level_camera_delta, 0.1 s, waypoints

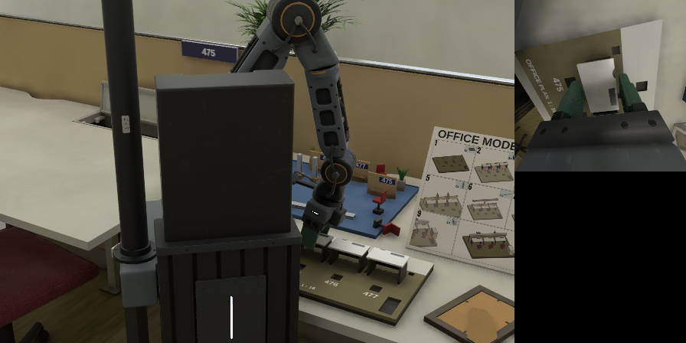R 131 743 1389, -24 96 14, 51 0 86, 56. Base. Camera 812, 0 39 92, 100 0 0

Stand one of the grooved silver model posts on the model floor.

R500482502 B500500500
